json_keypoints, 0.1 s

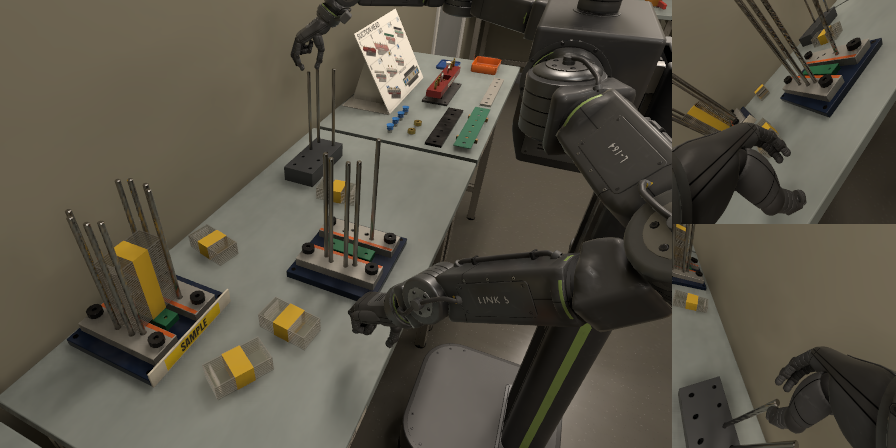R 669 -178 296, -1 0 -100, 87 49 -1, 26, tips 12 20 104, 20 58 105, 5 59 105, -8 33 55, -17 32 50. L 248 399 73, 0 0 -100, -96 27 0, 43, tips 13 -11 104, 20 -67 105, 5 -67 105, -8 -34 55, -18 -33 50. Base. Camera 103 882 691, 33 -72 -61, -91 -42 1
{"right": {"points": [670.7, -178.7, 415.6, 649.1, -189.3, 295.8, 689.1, -167.0, 295.4], "thumb": [12.3, 20.2, 104.3], "index": [20.4, 58.1, 105.1], "middle": [5.0, 59.0, 104.9], "ring": [-8.0, 33.4, 55.3], "little": [-17.4, 32.4, 49.7]}, "left": {"points": [247.4, 399.4, 193.4, 217.9, 407.8, 73.3, 278.1, 390.7, 73.6], "thumb": [12.9, -11.5, 104.0], "index": [20.3, -66.7, 105.4], "middle": [5.4, -66.6, 105.5], "ring": [-8.2, -33.9, 55.3], "little": [-18.2, -33.1, 49.7]}, "base": [0.0, 0.0, 0.000]}

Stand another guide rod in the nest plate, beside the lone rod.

{"right": {"points": [675.6, -184.0, 410.3, 655.3, -195.0, 290.4, 695.2, -173.0, 290.2], "thumb": [12.4, 21.0, 104.3], "index": [20.3, 58.2, 105.1], "ring": [-8.1, 33.4, 55.4], "little": [-17.4, 32.4, 49.8]}, "left": {"points": [247.2, 399.4, 193.2, 217.7, 407.7, 73.1, 277.7, 390.7, 73.4], "thumb": [12.8, -11.5, 104.0], "little": [-18.1, -33.0, 49.5]}, "base": [0.1, 0.1, 0.000]}
